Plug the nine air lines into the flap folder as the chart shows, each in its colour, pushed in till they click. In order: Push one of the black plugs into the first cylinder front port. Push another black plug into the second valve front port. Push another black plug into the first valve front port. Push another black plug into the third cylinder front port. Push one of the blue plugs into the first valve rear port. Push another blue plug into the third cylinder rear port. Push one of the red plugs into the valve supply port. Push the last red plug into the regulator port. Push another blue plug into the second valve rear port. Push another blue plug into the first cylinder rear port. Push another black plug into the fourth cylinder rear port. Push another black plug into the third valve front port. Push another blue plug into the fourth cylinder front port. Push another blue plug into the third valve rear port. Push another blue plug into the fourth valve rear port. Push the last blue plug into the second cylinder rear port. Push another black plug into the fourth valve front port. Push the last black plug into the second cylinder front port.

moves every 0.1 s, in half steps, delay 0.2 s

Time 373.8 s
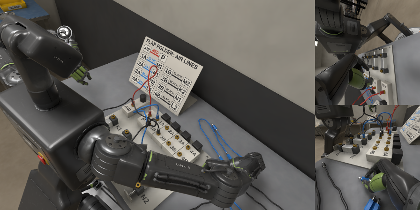C546 R558705342450574455429495570000t518536623i516556625m506544566r490541558l478540553e551638308 L422653437561579492513500599013t515473624i515433625m506456574r490459566l479461560e331619440

hold
R497498500t501521491i504479490m500501498r499501498l500501499
R497496500t500518493i503482492
R499494498t501521492i504479491r500501499
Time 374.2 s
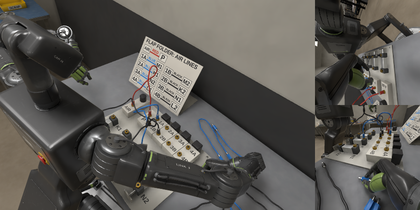C546 R558705342450574455429495570000t518536623i516556624m506544563r490541557l478541551e551638308 L422653437561579492513500599013t515473624i515433625m506456574r490459566l479461560e331619440

R499494498t500516494i503484494r500501500
R499492498t500516493i504482492m500500501
R499488498t499509497i502489496
R499490498t499507497i502491496
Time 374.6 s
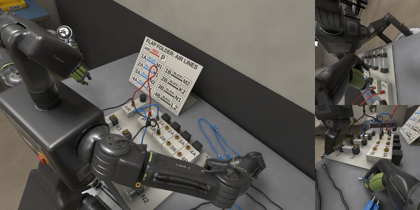C546 R558704342450574455429495570000t518539622i517554624m506545562r490542556l478542550e551637307 L422653437561579492513500599013t515473624i515433625m506456574r490459566l479461560e331619440

Rt499507497
hold
hold
hold
